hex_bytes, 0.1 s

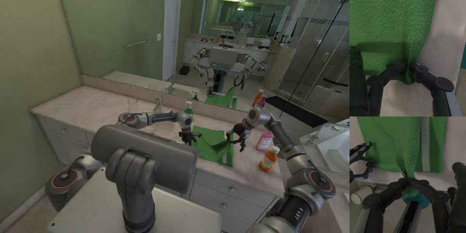R 375 618 676, -26 94 22, 89 33 -31, 0, tips 0 -9 145, 23 78 145, 0 8 147, -23 78 145. L 156 775 747, 24 97 -8, -34 0 -94, 0, tips 0 10 146, 23 -84 143, 0 -8 147, -23 -81 143. Base. Camera 795, 4 57 82, 100 -7 0

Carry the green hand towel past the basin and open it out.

800800800800800800FFF800800800800800800800800800800800800800800800800800800FFF800800800800800800800800800800800800800800800
